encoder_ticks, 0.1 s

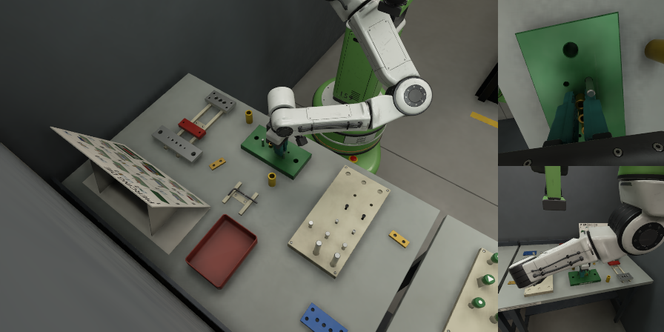R joints -79 60 113 122 -52 -89 40, 609 27 40, 0 0 -100, 100 0 0, 13. Torso joints 534. Base. Camera 1155 396 993, -38 -37 -85, -62 79 -6
1152,2727,3338,3436,1453,1036,2500,13,534,0,0,2048

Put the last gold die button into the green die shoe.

1152,2726,3339,3435,1454,1036,2500,28,534,0,0,2048
